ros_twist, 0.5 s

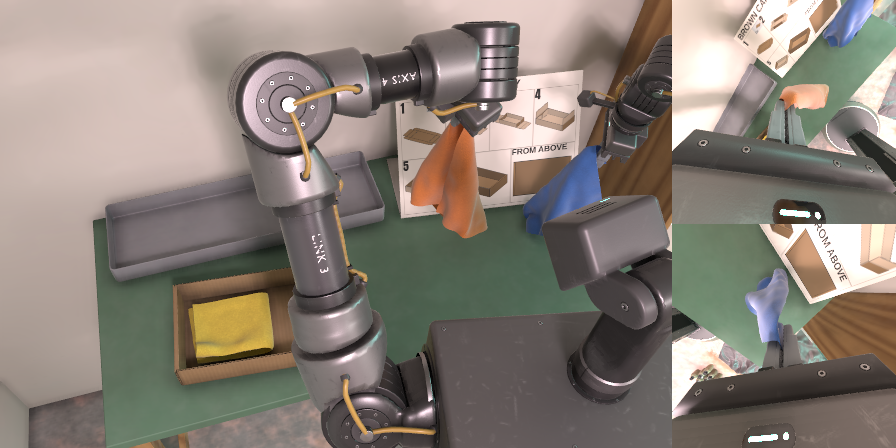R 623 -258 241, 16 9 -98, 93 -34 12, 2. L 490 85 508, 46 -8 -88, -76 -54 -35, 2. Base. Camera -242 295 1203, 61 -2 -79, -6 -100 -2

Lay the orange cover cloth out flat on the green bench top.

right_twist: {linear: {x: -0.068, y: -0.019, z: -0.134}, angular: {x: 0.03, y: 0.16, z: -0.70}}
right_gripper: {position: 0.005}
left_twist: {linear: {x: 0.000, y: 0.000, z: 0.000}, angular: {x: 0.00, y: 0.00, z: 0.00}}
left_gripper: {position: 0.005}
cmd_vel: {linear: {x: 0.000, y: 0.000}, angular: {z: 0.000}}
